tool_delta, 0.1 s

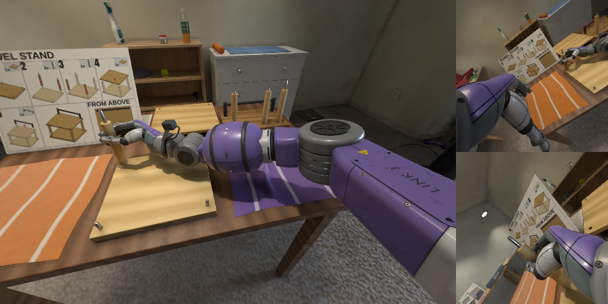R -309 239 340, -93 0 -37, -37 -5 93, 0, tips 16 42 120, 21 54 123, 5 53 122, -12 59 121. L -454 58 23, 0 100 0, 21 0 -98, 96, tips 15 12 123, 21 -106 124, 4 -106 125, -13 -107 122. Base. Head -12 40. Camera 349, 0 64 77, 100 0 0

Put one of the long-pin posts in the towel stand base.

R494501495500500500501t498513495i499487495m500493497r500498499 L501500499500500500500 B500500500
